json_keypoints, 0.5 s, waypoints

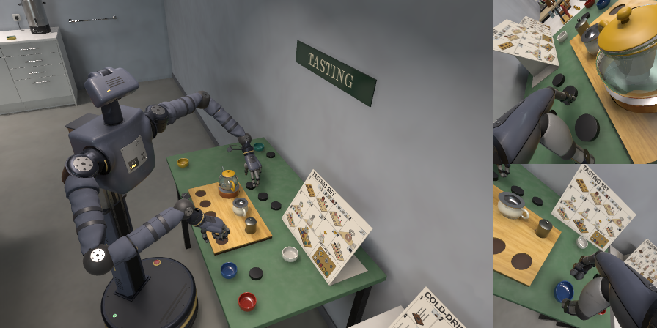R 502 -66 174, 0 0 -100, 77 64 0, 44, tips 15 17 124, 24 76 125, 6 76 125, -10 40 66, -21 39 59. L 425 501 54, 0 0 -100, -76 65 0, 96, tips 15 12 123, 23 -104 125, 6 -104 125, -10 -40 66, -21 -39 59. Base. Camera 994 -901 1186, -32 76 -56, 92 39 0
{"right": {"points": [502.6, -66.7, 294.0, 477.9, -87.0, 174.0, 526.9, -45.8, 174.0], "thumb": [15.2, 17.2, 124.4], "index": [23.8, 76.1, 125.5], "middle": [6.3, 76.3, 124.9], "ring": [-9.6, 39.9, 65.8], "little": [-21.4, 39.0, 59.3]}, "left": {"points": [425.5, 500.9, 174.3, 380.9, 538.7, 54.4, 469.0, 463.2, 54.1], "thumb": [14.8, 11.9, 122.7], "index": [23.2, -104.3, 124.8], "middle": [6.0, -104.3, 125.1], "ring": [-9.6, -40.1, 65.8], "little": [-21.3, -39.1, 59.5]}, "base": [0.0, 0.0, 0.000]}

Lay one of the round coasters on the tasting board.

{"right": {"points": [502.6, -66.6, 294.1, 478.0, -87.0, 174.1, 527.0, -45.8, 174.2], "thumb": [15.3, 17.3, 124.4], "index": [23.7, 75.9, 125.5], "middle": [6.3, 76.4, 124.9], "ring": [-9.7, 40.0, 65.7], "little": [-21.3, 39.0, 59.3]}, "left": {"points": [426.5, 500.9, 151.9, 388.3, 533.3, 32.1, 463.8, 468.6, 31.7], "thumb": [14.8, 1.0, 124.6], "index": [23.2, -92.3, 125.8], "middle": [6.0, -93.4, 125.3], "ring": [-9.6, -39.3, 65.3], "little": [-20.7, -39.6, 58.9]}, "base": [-0.2, 0.0, 0.000]}
